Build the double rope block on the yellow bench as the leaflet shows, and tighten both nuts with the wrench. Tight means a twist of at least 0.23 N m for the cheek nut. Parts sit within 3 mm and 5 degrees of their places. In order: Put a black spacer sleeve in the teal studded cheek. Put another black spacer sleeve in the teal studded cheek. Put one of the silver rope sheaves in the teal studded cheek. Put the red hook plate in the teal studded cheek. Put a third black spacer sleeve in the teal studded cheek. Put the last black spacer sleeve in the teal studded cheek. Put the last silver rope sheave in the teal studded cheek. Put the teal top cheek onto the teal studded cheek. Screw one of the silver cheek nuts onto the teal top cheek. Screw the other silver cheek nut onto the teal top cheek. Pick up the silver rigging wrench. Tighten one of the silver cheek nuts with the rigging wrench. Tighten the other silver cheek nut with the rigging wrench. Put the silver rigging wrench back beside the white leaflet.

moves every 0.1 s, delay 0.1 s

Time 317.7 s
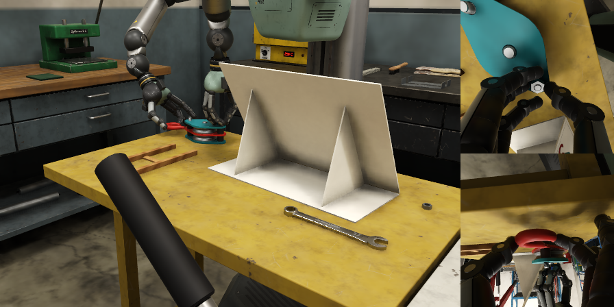C519 R454594598551573454567500575044t500467644i523578645m500530646r477578645e441493686 L493585573500600500596500529020t500518645i523497644m500481647r477501644e490458522

Lt500509500i500484502m500494500r500480502
Lt500503500r500486501
L502499499t500499500i500494501m500501500r500493501
L502499499500494500500t500497500m500502500
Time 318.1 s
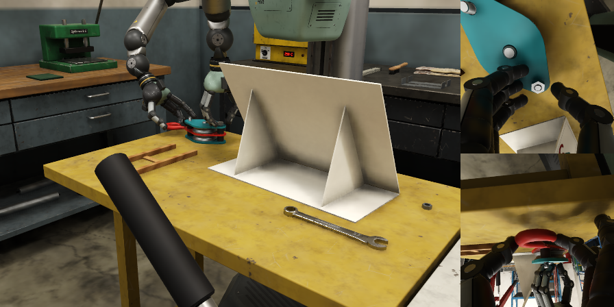C519 R454594598551573454567500575044t500467644i523578645m500530646r477578645e441493686 L493585573500600500596500529036t500527645i523480647m500473647r477480646e490458522

L501499500500484500500m500503500
L501500500500471500500m500503500r500499500
L502500499500457500500
L502499499501450501500
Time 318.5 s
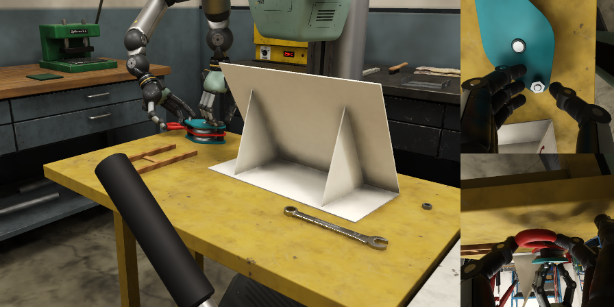C519 R454594598551573454567500575044t500467644i523578645m500529646r477578645e441493686 L493585573500600500581500559030t500525645i523478647m500476647r477478647e490459521

L501499499500448501500
L501500499500448500500
L501500500500448500500
L501500500500447500500
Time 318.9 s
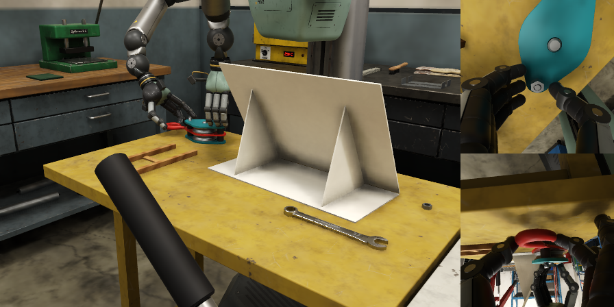C519 R454594598551573454567500575044t500467644i523578645m500529646r477578645e441493686 L493585573499600501515500599029t500524645i523478647m500477647r477478647e490465516

L502500500501447500500e501511493
L502500499501448500500
L501499499500449500500
L501499499500448500500
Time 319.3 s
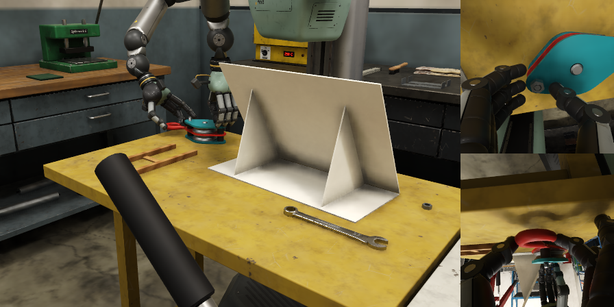C519 R454594598551573454567500575044t500467644i523578645m500529646r477578645e441494686 L493585573499600501439499579029t500524645i523478647m500477647r477478647e490470512

L501500500500447500500
L501500500500448500500e501511496
L501499500500448500500
L502499500500448500500
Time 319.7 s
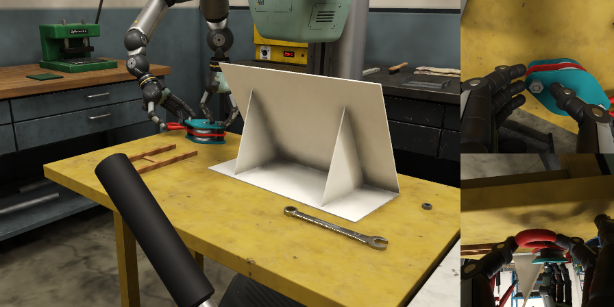C519 R454594598551573454567500575044t500467644i523578645m500530646r477578645e441494687 L493585573499600500401499512029t500524645i523478647m500477647r477478647e491476509

L502500499500447500500
L501500499500447500500e501510495
L502500500501447500500
L502500500500448500500e500503499
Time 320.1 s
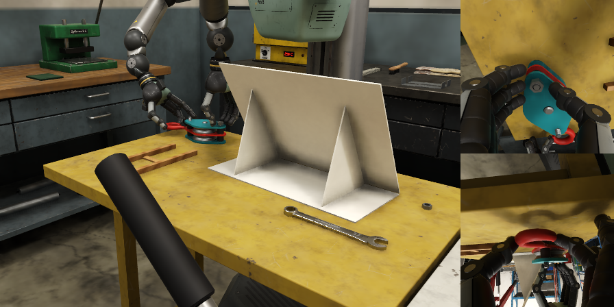C519 R454594598551573454567500575044t500467644i523578645m500529646r477578645e441494687 L493585573499600500423499437029t500524645i523478647m500477647r477478647e491481507

L502500500500447500500e498495504
L501499500500448500500
L501499500501447500500e501504498
L501499499501448500500e499495501
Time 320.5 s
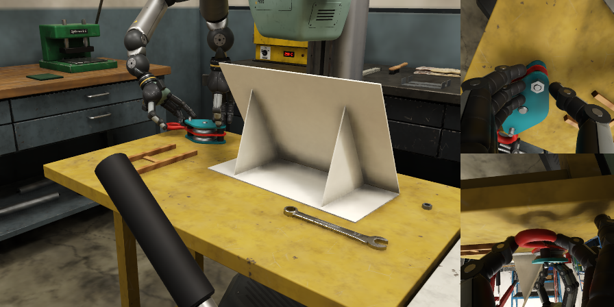C519 R454594598551573454567500575044t500467644i523578645m500529646r477578645e441493686 L493585574500600500492500400029t500524645i523478647m500477647r477478647e491482507

L501499499500448500500e499496501
L501500500500454500500
L502500500500464500500
L501499499500477500500
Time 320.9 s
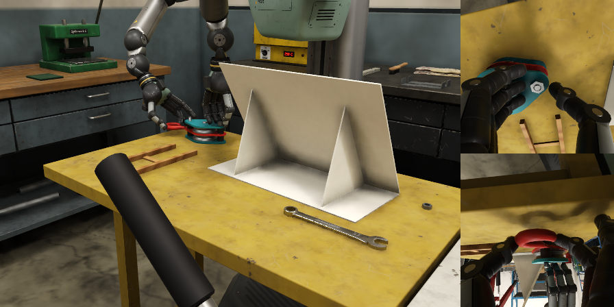C519 R454594598551573454567500575044t500467644i523578645m500529646r477578645e441493686 L493585573500600500560500420029t500524645i523478647m500477647r477478647e491482507

L501500499500490500500
hold
hold
L501500500500498500500
